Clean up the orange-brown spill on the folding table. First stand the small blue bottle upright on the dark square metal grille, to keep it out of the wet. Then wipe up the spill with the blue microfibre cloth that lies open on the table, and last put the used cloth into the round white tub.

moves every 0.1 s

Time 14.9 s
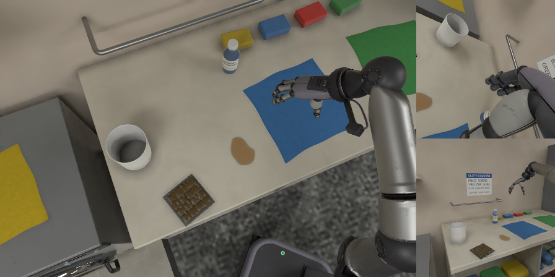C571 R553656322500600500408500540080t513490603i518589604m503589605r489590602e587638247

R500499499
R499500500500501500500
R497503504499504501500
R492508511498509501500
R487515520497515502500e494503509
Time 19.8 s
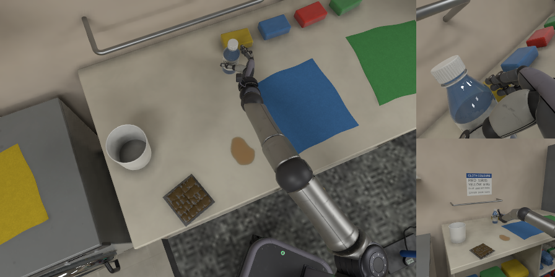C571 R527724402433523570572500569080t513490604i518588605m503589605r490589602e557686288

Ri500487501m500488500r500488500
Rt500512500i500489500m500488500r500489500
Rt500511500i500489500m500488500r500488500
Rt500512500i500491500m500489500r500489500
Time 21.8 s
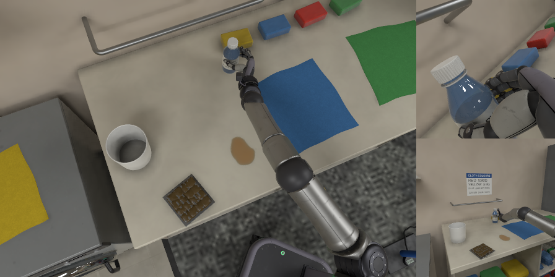C571 R527722402433523571572500569051t512507604i518571605m503571605r489569602e557685288

R501482498
R501487499
hold
hold
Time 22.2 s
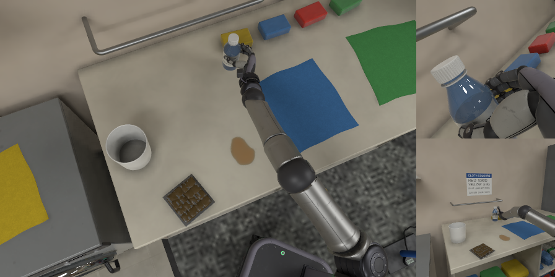C571 R527717402433523570572500569051t512507604i518571605m503571605r489569602e557682287

hold
R498496487501497500500
R494494474501493500500
R489491459500488500500
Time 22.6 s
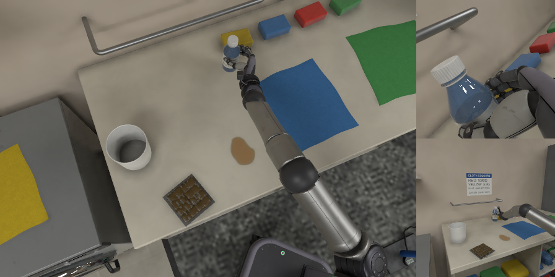C571 R526717398431523569570500571051t512507604i518571605m503571605r489569602e559678286

R485490448500485500500e521456486
R483490442500483500500e523457484
R482492440500482500500e523463485
R482494440500482500500
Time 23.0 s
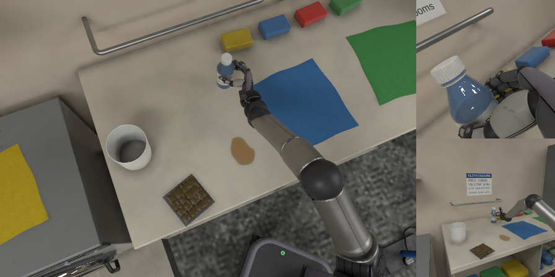C571 R520714379419523554555499583050t512508604i518571605m503571605r489569602e566663280

R482496440500482500500
R482498440500482500500
R482499440500482500500
R483500440500482500500
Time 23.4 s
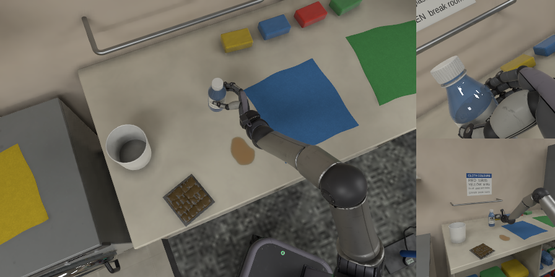C571 R513713357409523535536499593050t512508604i518571605m503571605r489569602e573654276

R483500440500482500500e513486489
R482500440500482500500
R482500441500482500500
R482499441500482500500
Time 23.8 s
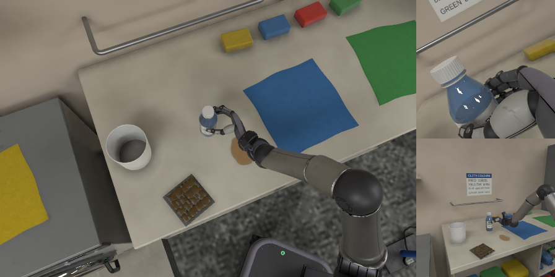C571 R506714338404523517518499598050t512508604i518571605m503571605r489569602e577650272

R482500442500482499500
R482500442500483499500e503494491
R482500441500483500500e501495491
R482500441500483500500e499496491
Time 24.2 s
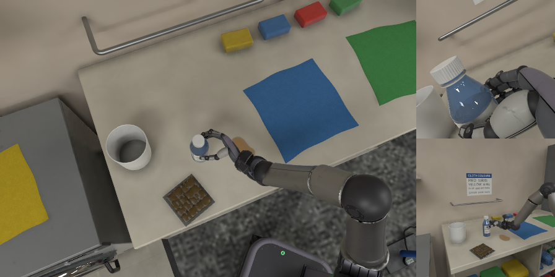C571 R499714317403524496496500600050t512508604i518571605m503571605r489569602e579647268

R482500441500482500500e499497493
R482500442500482500500e497498493
R482500444500483500500
R485500453500486500500
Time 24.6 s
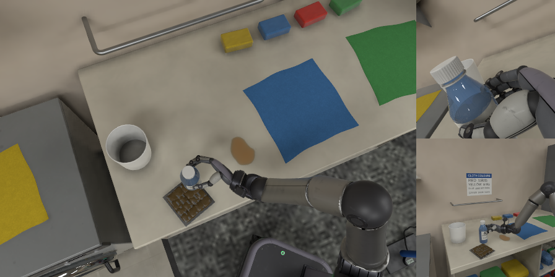C571 R492715293407524473472500596050t512508604i518571605m503570605r489569602e577646265

R489499465500490500500
R494499480500494500500
R498499490
hold
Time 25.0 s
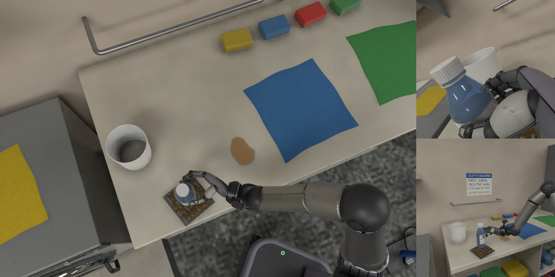C571 R489715284410524464463500593050t512508604i518571605m503570605r489569602e576646264

hold
hold
R501503500
R502507500500500501500
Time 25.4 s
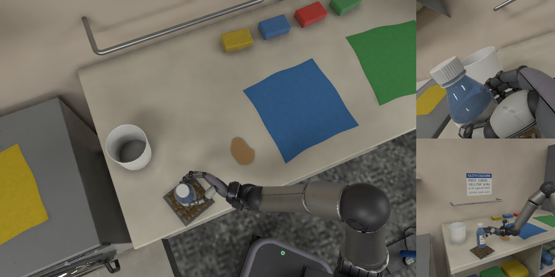C571 R489715284410524464463500593050t512508604i518571605m503570605r489569602e576646265

R503510500499500502500
R503511500
R503510500500500502500
R503509500
